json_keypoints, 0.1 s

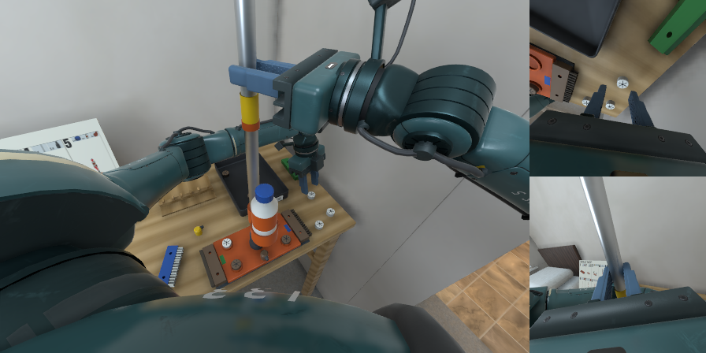R 331 211 458, 4 100 -3, 100 -4 0, 21. L 559 162 57, -5 -26 -97, 97 -24 2, 41. Base. Head 32 46. Camera 98 42 565, 59 37 -72, 52 -85 0
{"right": {"points": [326.1, 91.4, 462.4, 310.7, 212.0, 458.4, 351.2, 210.4, 458.4]}, "left": {"points": [564.4, 192.2, 173.4, 588.3, 154.4, 58.0, 529.6, 168.7, 57.0]}, "base": [0.0, 0.0, 0.000], "head": [0.551, 0.798]}

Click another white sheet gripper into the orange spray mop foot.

{"right": {"points": [326.5, 91.8, 460.7, 321.5, 212.1, 456.4, 341.5, 211.3, 456.4]}, "left": {"points": [570.9, 187.1, 165.7, 594.9, 149.4, 50.3, 535.5, 160.9, 50.0]}, "base": [-0.2, -0.1, 0.000]}
